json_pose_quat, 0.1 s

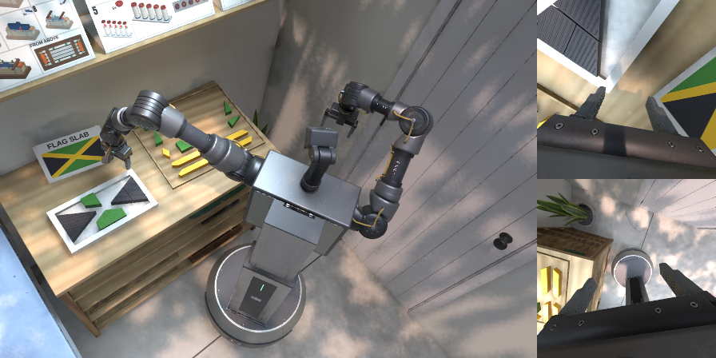R 456 -26 274, 0 0 -100, 0 -100 0, 110. L 8 741 81, 0 0 -100, 8 100 0, 71. Base. Camera -751 62 1574, 54 5 -84, 35 -92 17
{"right": {"position": [0.456, -0.026, 0.274], "rotation": [0.000, 1.000, 0.000, 0.000], "gripper": 0.110}, "left": {"position": [0.008, 0.741, 0.081], "rotation": [0.001, -0.042, -0.999, 0.001], "gripper": 0.071}, "base": [0.000, 0.000, 0.000]}

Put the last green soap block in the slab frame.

{"left": {"position": [0.034, 0.731, 0.080], "rotation": [0.001, -0.129, -0.992, 0.001], "gripper": 0.067}}
